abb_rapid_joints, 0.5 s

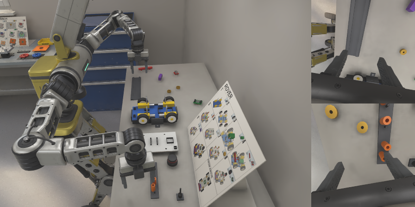R joints 128 90 -129 100 -89 89 -91, 357 -486 60, 0 1 -100, 98 19 0, 88. L joints 119 51 -106 123 109 -85 -22, 351 175 149, 1 -2 -100, 100 -1 1, 66. Torso joints 371. Base. Camera 419 -968 753, 1 81 -59, 100 -4 -3
T_ROB_R: MoveAbsJ [128.3,90.1,-129.4,100.2,-89.4,88.8,-91.1], vmax, fine, tool0;
T_ROB_R: g_MoveTo 87.7;
T_ROB_L: MoveAbsJ [119.0,51.1,-105.5,123.2,109.2,-85.4,-21.5], vmax, fine, tool0;
T_ROB_L: g_MoveTo 65.7;
Set_torso [370.8];
Set_base [0.0,0.0,0.0];

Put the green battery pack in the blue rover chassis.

T_ROB_R: MoveAbsJ [116.5,80.9,-125.1,68.4,-82.5,83.2,-125.5], vmax, fine, tool0;
T_ROB_L: MoveAbsJ [122.3,73.8,-105.4,123.1,106.6,-97.2,-41.4], vmax, fine, tool0;
Set_torso [369.6];
Set_base [0.0,-0.1,0.0];
